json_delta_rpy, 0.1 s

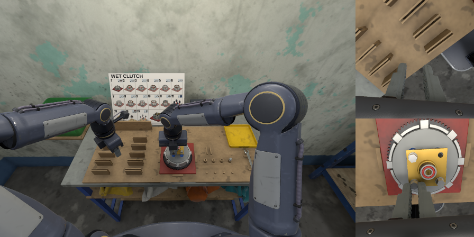R 440 13 114, 0 0 -100, 3 -100 0, 9. L 413 246 164, 0 0 -100, -71 -70 0, 24. Base. Camera 54 0 723, 70 -1 -72, -1 -100 0

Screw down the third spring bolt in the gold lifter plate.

{"right": {"position": {"x": 0.5, "y": 1.3, "z": -0.1}, "rotation": {"roll": 0.0, "pitch": 0.0, "yaw": -12.7}, "grip": 0.00}}
